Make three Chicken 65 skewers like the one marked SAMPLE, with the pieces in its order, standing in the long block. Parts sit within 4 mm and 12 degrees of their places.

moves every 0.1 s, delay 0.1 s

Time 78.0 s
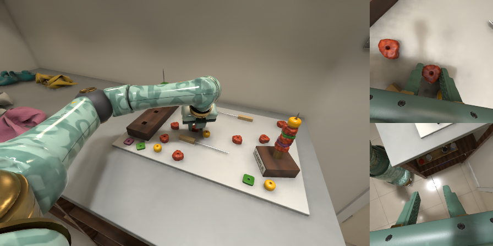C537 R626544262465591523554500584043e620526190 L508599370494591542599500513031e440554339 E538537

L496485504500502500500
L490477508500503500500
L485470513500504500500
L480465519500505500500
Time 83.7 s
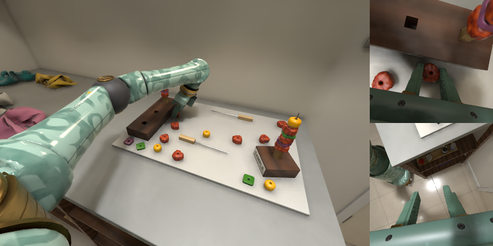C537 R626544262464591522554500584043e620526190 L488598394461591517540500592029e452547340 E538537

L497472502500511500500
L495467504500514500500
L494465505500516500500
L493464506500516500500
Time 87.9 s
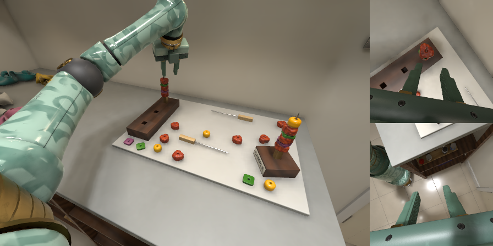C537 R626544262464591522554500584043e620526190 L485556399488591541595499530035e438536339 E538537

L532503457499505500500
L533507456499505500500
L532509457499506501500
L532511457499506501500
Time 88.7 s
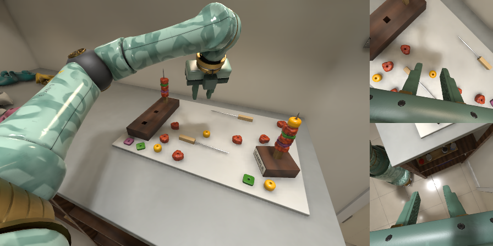C537 R626544262465591522554500584043e620526190 L513563363494590543599500513035e445532339 E538537

L532515458499506500500
L531515459499506499500
L531516458499506499500
L530516459500506500500
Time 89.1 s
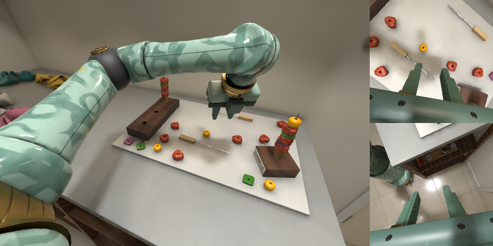C537 R626544262465591522554500584043e620526190 L527570345498590543600500505035e457530339 E538537

L531516459500506500500
L531516460499506500500
L531517460499506500500e537508489
L530518461500506500500e537512487
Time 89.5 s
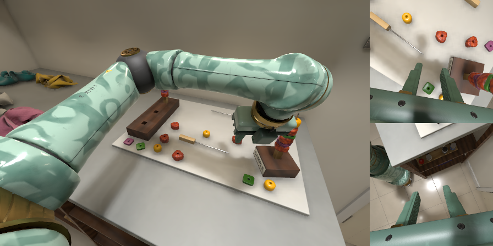C537 R626544262465591522554500584043e620526190 L541577327501591542600500496035e473531335 E538537

L527518464500505499500e534513486
L523517469500505499500
L517515477500504499500
L510512486
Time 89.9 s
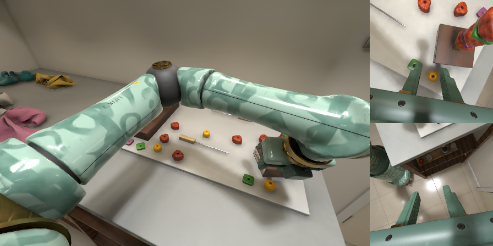C537 R626544262465591522554500584043e620526190 L552585312505590542599500488035e488535329 E538537

L504506494500501500500
L501502498
hold
hold
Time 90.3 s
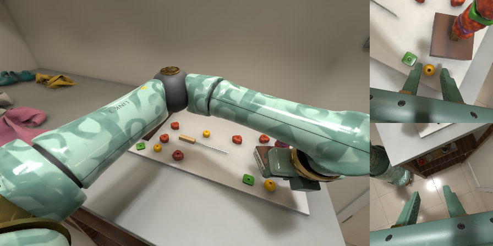C537 R626544262465591523554500584043e620526190 L555588309505590542599500487035e492538327 E538537

hold
L499499500
hold
L499499501
hold
L499499500
hold
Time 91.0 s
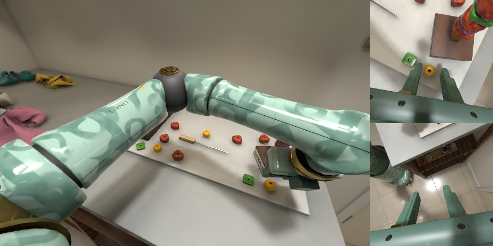C537 R626544262464591523554500584043e620526190 L554588310505591542599500487035e491538327 E538537

hold
L499506500
L500512500
L500516499
L500517499
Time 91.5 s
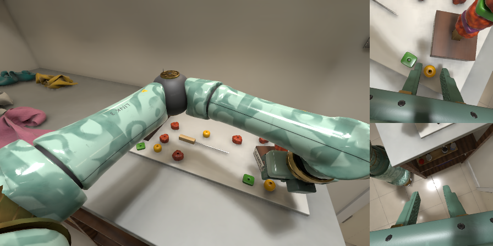C537 R626544262465591523554500584043e620526190 L554591310505590542599500487035e491540328 E538537

L499517499
L499513500
L500508500
L500505499
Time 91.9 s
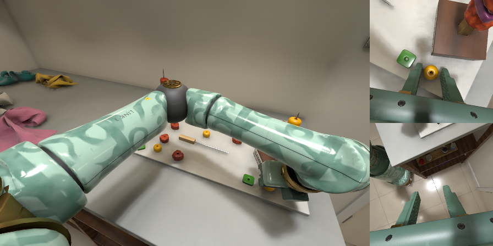C537 R626544262465591523554500584043e620526190 L554598310505590542599500487035e492545328 E538537

hold
hold
L499499500500500500488
hold
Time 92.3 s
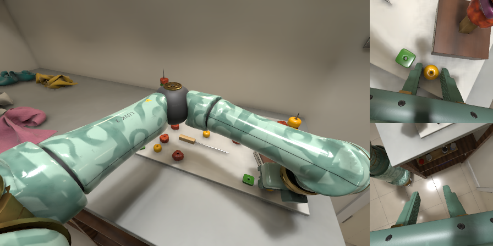C537 R626544262465591523554500584043e620526190 L554599310505591542599500487032e492546327 E538537

hold
hold
L500498500
L498492501
L495484504e494493504
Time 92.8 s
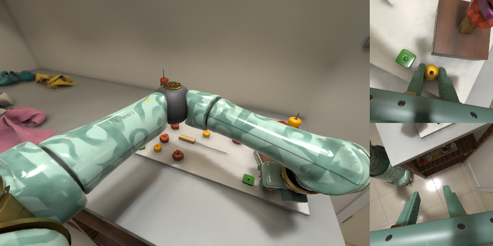C537 R626544262464591523554500584043e620526190 L554598310505591542599500487025e492546328 E538537

L489476512
L483471520
L476469528
L471471533500501500500
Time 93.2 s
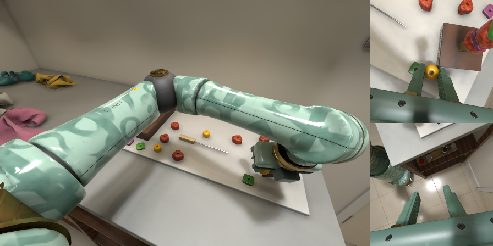C537 R626544262464591523554500584043e620526190 L549587317506591542599500487025e486540331 E538537

L468474536
L468477537
L468478538e459499510
L466479539
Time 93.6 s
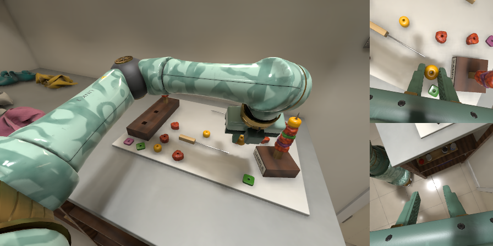C537 R626544262464591523554500584043e620526190 L535576333506591542599500486025e468535337 E538537

L466481539
L466482539
L466482539
L466482540500500500500
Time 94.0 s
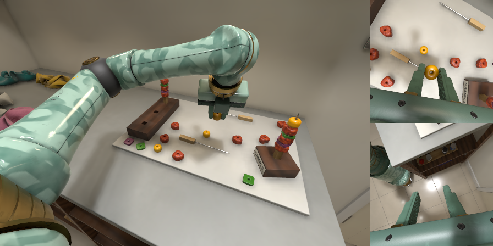C537 R626544262464591523554500584043e620526190 L520568350506591542599500486025e450536340 E538537

L467484539
L466484540
L466484540e477506497
L466485539e481507497
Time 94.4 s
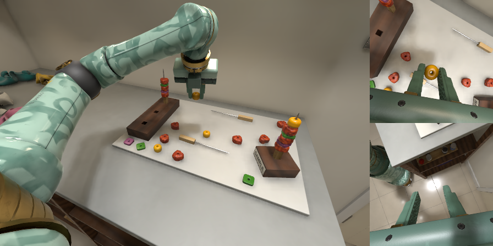C537 R626544262464591523554500584043e620526190 L506561368506591541599500486025e436537339 E538537

L466485539
L466485540
L466485541
L467486539501500500500
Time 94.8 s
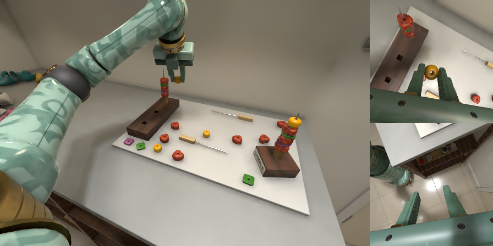C537 R626544262465591523554500584043e620526190 L491555385506591541599500486025e430539338 E538537

L469488536
L473489532
L480491524
L487494516
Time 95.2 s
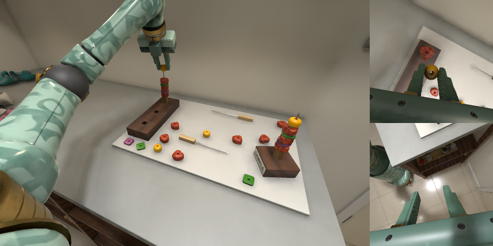C537 R626544262465591523554500584043e620526190 L478550401506591541599500486025e429539338 E538537

L494496508
L498498502
hold
hold
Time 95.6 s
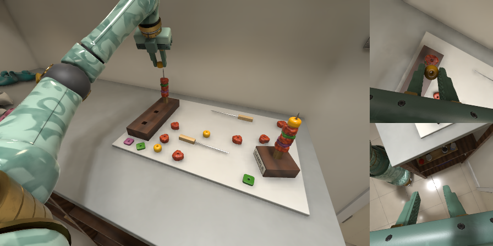C537 R626544262465591523554500584043e620526190 L475549404506591541599500486025e430539338 E538537

hold
hold
hold
L501500499
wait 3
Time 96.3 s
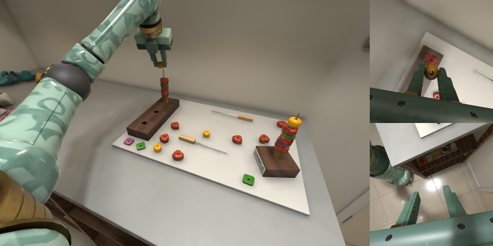C537 R626544262465591523554500584043e620526190 L476549404506591542599500486025e430539338 E538537

L501499506
L502500513
L504502514
L503503510
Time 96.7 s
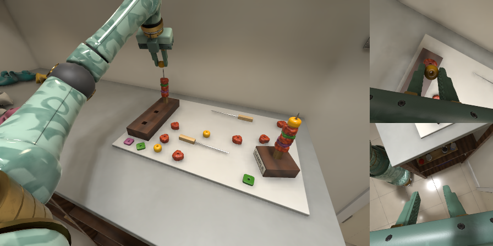C537 R626544262465591523554500584043e620526190 L476550408506591541599500486025e433538339 E538537

L501504505
L499506501
L499508500
L500511500
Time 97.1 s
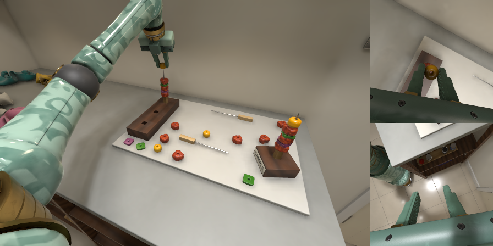C537 R626544262465591523554500584043e620526190 L477552410506591541599500486025e435539339 E538537

L500517500
L500521499
L499516499
L499509499500500500519
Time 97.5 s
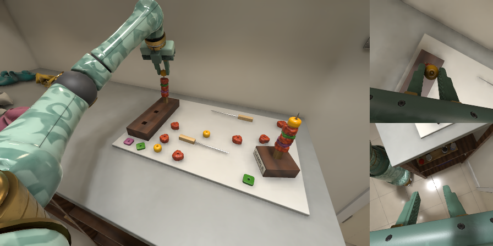C537 R626544262464591523554500584043e620526190 L477560410506591542599500486025e432543339 E538537

hold
hold
L500499500
hold
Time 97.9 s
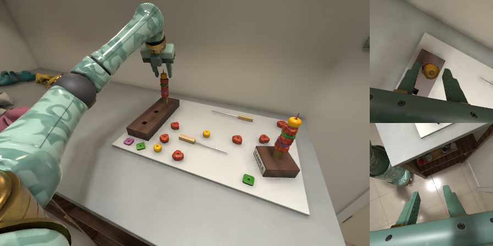C537 R626544262465591523554500584043e620526190 L477561410506591542599500486044e431544338 E538537

hold
hold
L500490491500503500500
L503480481500507500500
L511474471501509500500
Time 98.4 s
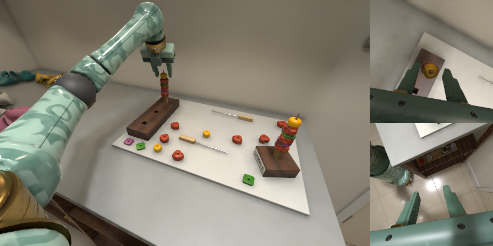C537 R626544262464591522554500584043e620526190 L477560408506591541599500484044e431544338 E538537

L519474464500511500500
L527477462499512500500
L532483463499513500500
L537487463500513500500
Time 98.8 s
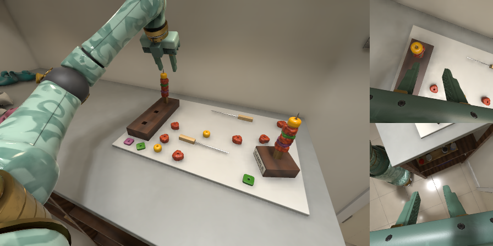C537 R626544262464591522554500584043e620526190 L485549395513590541595500469044e429540338 E538537

L538490464500512500500
L536493468499511500500
L533495473499510500500
L526496479499508500500
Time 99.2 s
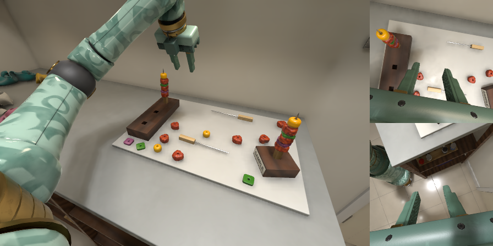C537 R626544262465591522554500584043e620526190 L501545380520590538588500453044e434537339 E538537

L517498486500506500500
L509499492
hold
hold
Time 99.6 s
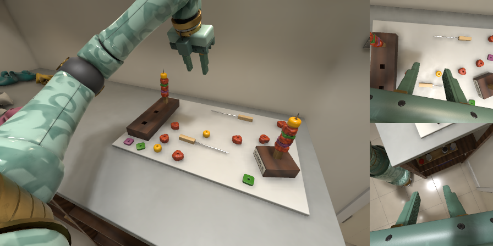C537 R626544262465591522554500584043e620526190 L509544373523591536584500445044e439535339 E538537

hold
B500502503
B500509513
B500519527
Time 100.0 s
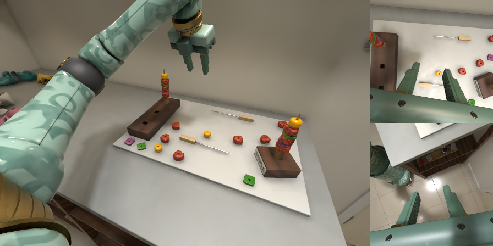C537 R626544262464591523554500584043e620526189 L509544373523591536584500445044e439535340 E538537

B499528540
B498537553
B498543561
B498548569
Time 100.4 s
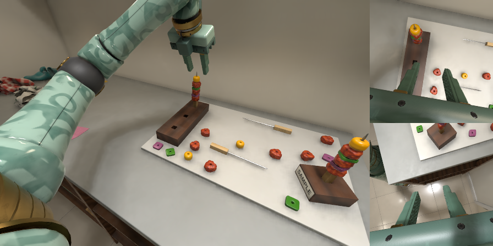C537 R626544262464591523554500584043e621526185 L509544373523591536584501445044e444535339 E538537

B497550571
B497550572
B498549570
B498545565
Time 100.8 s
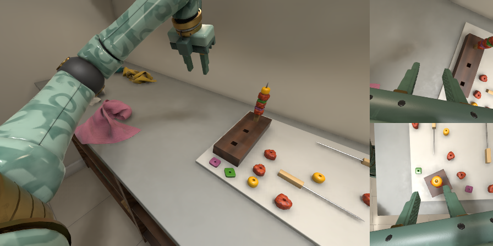C537 R626544262464591522554500584043e622526184 L509544373523591535584500445044e445535339 E538537

B498539556
B499532545
B500523532
B500513518
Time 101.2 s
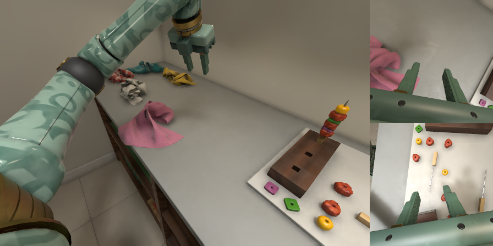C537 R626543262465591522554501584043e621526187 L509544373524591535584500445044e442535339 E538537

hold
hold
L501499498500500500500
L499500500
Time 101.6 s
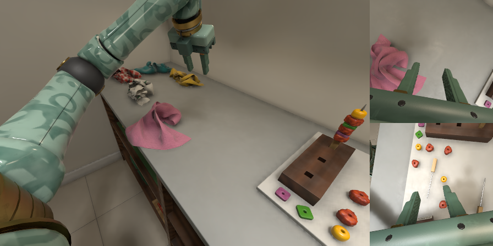C537 R626544262464591523554500584043e620526190 L509544373523591536584500445044e439535340 E538537

hold
hold
hold
E495500
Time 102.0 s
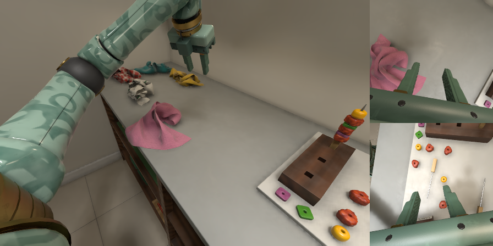C537 R626544262465591523554500584043e620526190 L509544373523591535584500445044e439535339 E538537

E477501
E448501
E415502
E386503
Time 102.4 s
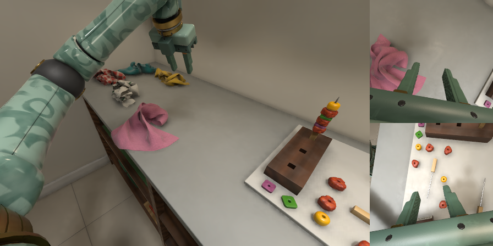C537 R621544278462591518543500590043e624526206 L490544373519591538590500456044e425535331 E531537

E363504
E352504
E350504
E358503
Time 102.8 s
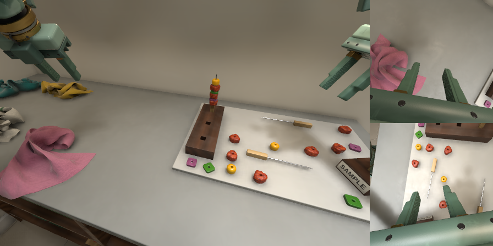C538 R573543338458591494486500599043e615526279 L411544344494591542599500514044e380535272 E497538

E377503
E403502
E436502
hold
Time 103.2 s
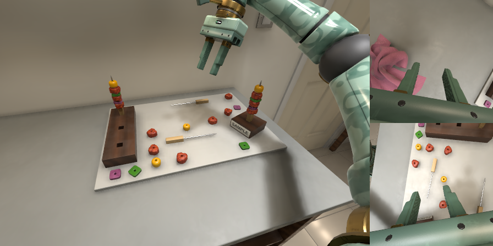C539 R508543360467591474438500579043e574525330 L365543285474591534579500561044e374535208 E467538

hold
hold
hold
hold
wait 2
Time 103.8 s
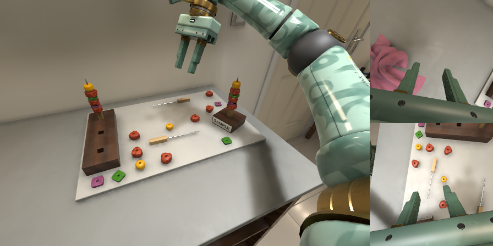C539 R498543360469591471432500574043e566525336 L361543275472591531574500567044e376535198 E463539

Re502496499
Re504489496 Le500500500
Re504486495
Re504483494
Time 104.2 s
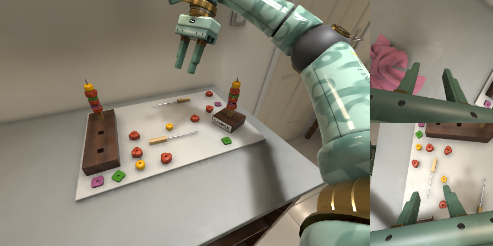C539 R498543360469591471432501574043e566523335 L361543275472591531574500567044e376535198 E463539

Re504482493
Re503483493
Re502484493
R500498500e501481491
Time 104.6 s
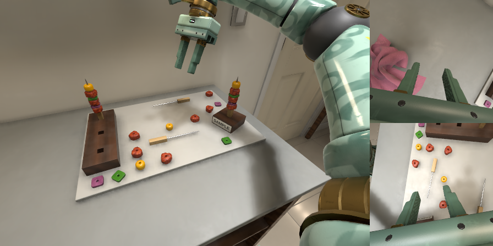C539 R498543360469591471432501574043e568516333 L360543275472591531574500567044e376535198 E463539

Re499480491
R500499499501500500500e498481491
Re497480490
R501499500e496482491
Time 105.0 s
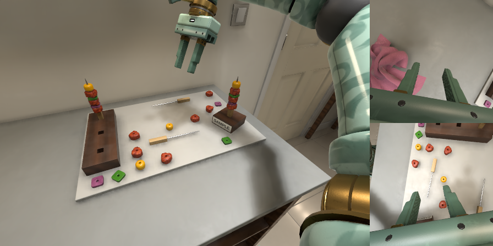C539 R498543360470591471432501574043e568507329 L361543275472591531574500567044e376535198 E463539

R501498500e498490495
Re499497499
hold
hold
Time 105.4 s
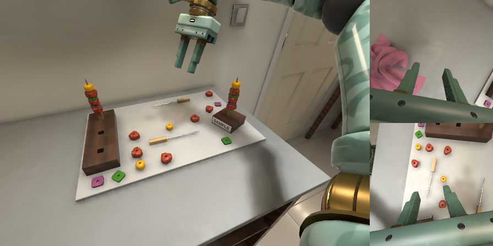C539 R498543360469591471432500574043e567503326 L360544275472591532574500567044e376535198 E463539

hold
R499501498501505499490
R499504498502510498500e510507501
R498505497502514497500e512512503
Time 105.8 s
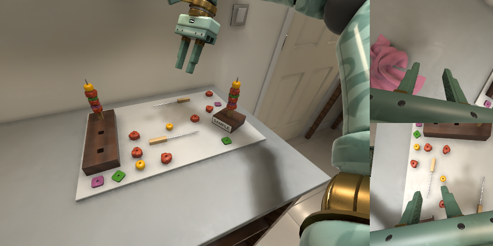C539 R498544360469591474436501577033e567503326 L360544275472591531574500567044e376535198 E463539

R498506497502516496500e511513504
R497507497503518495500e509512504
R497507497503518495500e507510503
R497507497502518495500e504507502
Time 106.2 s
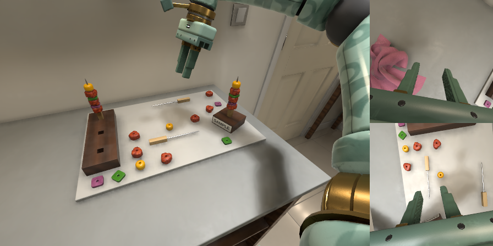C539 R496547359470594485457501590033e572508328 L361543275472591531574500567044e376535198 E463539

R497507497502518495500e501501500
R497507497501518495500e499500500
R497506496501518495500e498503502
R497507496500518495500
